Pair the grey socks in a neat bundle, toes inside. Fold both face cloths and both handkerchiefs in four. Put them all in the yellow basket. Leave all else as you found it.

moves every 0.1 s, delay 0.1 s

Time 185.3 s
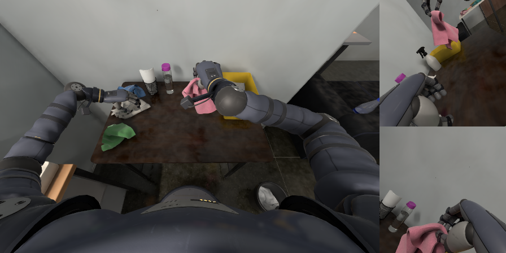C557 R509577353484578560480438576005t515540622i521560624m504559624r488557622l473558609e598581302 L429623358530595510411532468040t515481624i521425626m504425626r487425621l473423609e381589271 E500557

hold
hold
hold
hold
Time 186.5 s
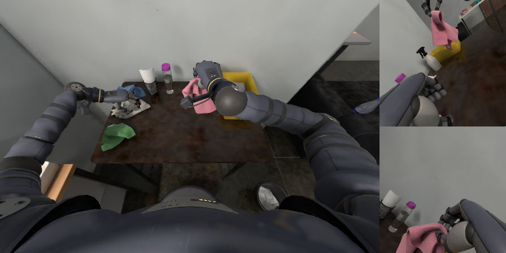C557 R509577353484578560480438576005t515540622i521560624m504559624r488557622l473558609e598581302 L429623358530595510411532468040t515481624i521425626m504425626r487425621l473423609e381589271 E500557

hold
hold
hold
hold
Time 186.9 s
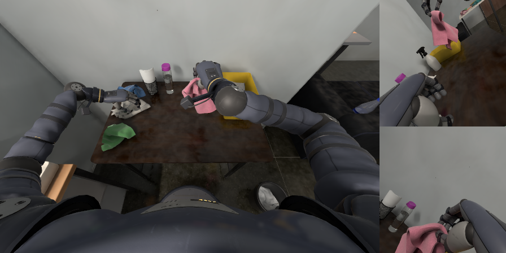C557 R509577353484578560480438576005t515540622i521560624m504559624r488557622l473558609e598581302 L429623358530595510411532468040t515481624i521425626m504425626r487425621l473423609e381589271 E500557

hold
hold
hold
hold
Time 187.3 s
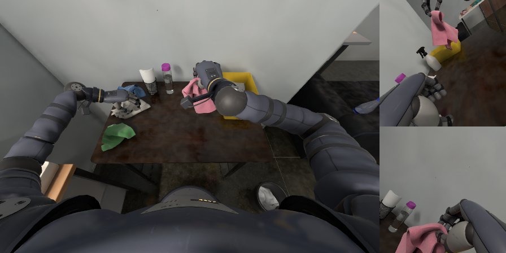C557 R509577353484578560480438576005t515540622i521560624m504559624r488557622l473558609e598581302 L429623358530595510411532468040t515481624i521425626m504425626r487425621l473423609e381589271 E500557

hold
hold
hold
hold
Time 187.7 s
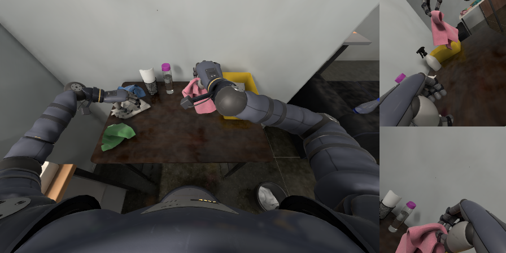C557 R509577353484578560480438576005t515540622i521560624m504559624r488557622l473558609e598581302 L429623358530595510411532468040t515481624i521425626m504425626r487425621l473423609e381589271 E500557

R501500500499502502500 L503499501498499498500
R502500501497505503500 L507498502496498496500
R502499502496507504500 L512497502494496494500
R502498502496509506500t501507498 L514496503492495493500
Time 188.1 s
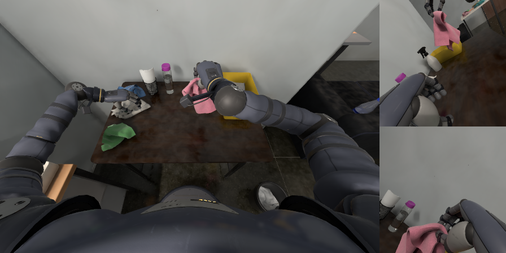C557 R510577354485580559486440578005t515540622i521560624m504559624r488557622l473558609e596582303 L431622358534594507413534464040t515481624i521425626m504425626r487425621l473423609e382590272 E500557

R503499502495510507500 L515496503491494491500
R504499503495511507500 L517496504490494491500
R504499503494511507500r500499500 L517496504490494491500
R504499503494511507500 L518496504490494490500
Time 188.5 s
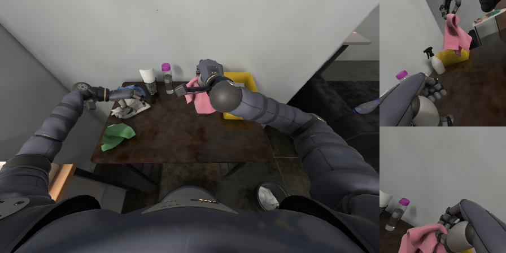C557 R511576355485582555502444583005t515540622i521560624m504559624r488557622l473558609e592584304 L437621359544590498420538453040t515481624i521425626m504425626r487425621l473423609e385592274 E500557

R504499503495511507500 L517496504490494490500
R503499503495511507500e487500506 L517496504491494490500
R503499503494511507500 L517496504491494491500
R504498503494511507500i499495499 L518496503490494491500
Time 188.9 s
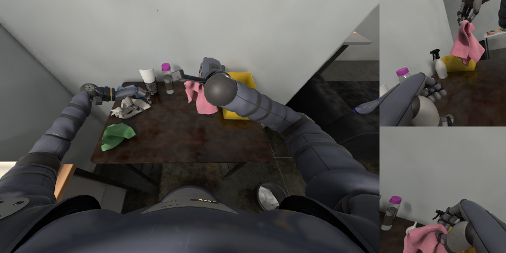C557 R513576356484585550525454585005t515540622i521560624m504559624r488556622l473558609e584585307 L447618361559580489433541439040t515481624i521425626m504425626r487425621l473423609e389596276 E500557

R504499502494511507500 L518496503490494490500
R504499502495511507500 L518496503490493490500t500502500i500498500m500498500r500498500l500498500
R503499503495511507500t502508497m501497499l500499500e490497505 L517497503491494491500
R501498502495509506500i500495498e510464514 L516497503492495492500i500499500m500499500
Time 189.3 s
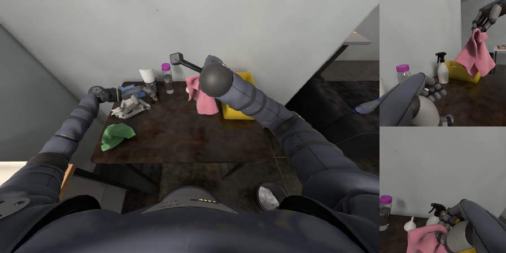C557 R514575357482587545544466583005t515540622i521560625m504559624r488556622l473558609e579585309 L455616362571568484445540426042t514481624i521424626m504424626r487424621l473422609e392599277 E500557

R503499502495510506500e520446516 L516497503491494492500t501503500i500498500m500498500r500497500l500497500
R507499503494512507500e517452511 L517497503490494491500
R506499503494511508500e509462507 L517497503490494490500
R505498503494511507500i500495499e506470505 L518497503490494490500t500501500
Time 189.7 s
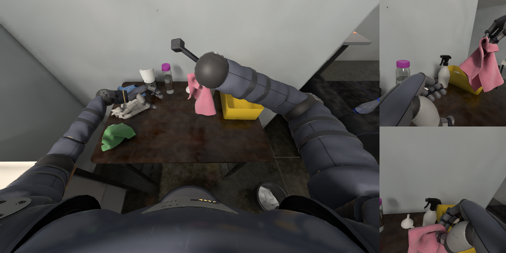C557 R515576358481589542558476578005t515540622i521559624m505559624r488556622l473557609e585569314 L462615363580557482455536418046t515484624i521423626m504422626r487422621l473420609e394601277 E500557

R504498503494511507500e502474504 L518497502490494491500
R504498503494511507500e501479503 L518497502491494491500
R504499502494511507500e502482502 L518497502491493491500
R504499502494511508500e501487501 L518496503490493490500
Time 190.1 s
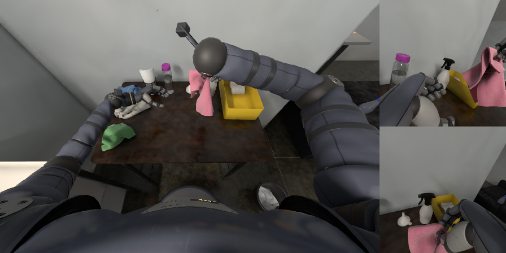C557 R517575359477590537574492567004t515540622i521559625m505559624r488556622l473557609e586555316 L471612365590540482470527409048t515485624i521422626m504422626r487421621l473419609e398605276 E500557

R504498503494511508500e500489501 L518496503490494490500
R504498503494511507500e500489501 L518497502490494491500
R504499503494511507500e499491501 L518497502490494491500
R504499502495511507500e501493500 L518497502490494490500
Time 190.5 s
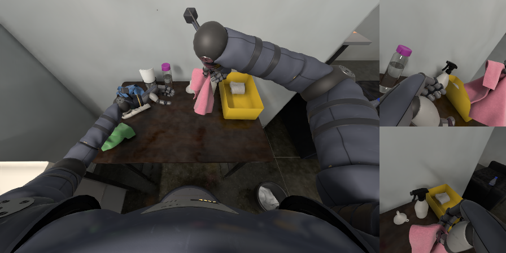C557 R519574360472590533585506553004t515540622i521559625m505559624r488556622l473557609e586550316 L479610366596524486482516403048t515485624i521422626m504422626r487421621l473419609e401608275 E500557

R504500502495510507500e501494500 L518497502491494491500
R504499502495509506500e501495500 L517497502492494492500
R503499502495508505500e499497501 L514498501493496493500
R502499502496506504500 L510497501495497495500
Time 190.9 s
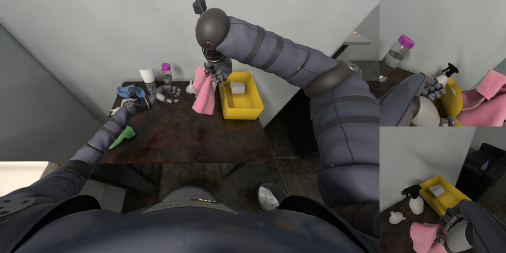C557 R521574361468590531590519539004t515540622i521559625m505559624r488556622l473557609e586548316 L487608367599509492492504400048t515485624i521422626m504422626r487421621l473419609e404610275 E500557

R501500501498503503500 L506499500496498497500
R501500500500501501500 L502499500
hold
hold
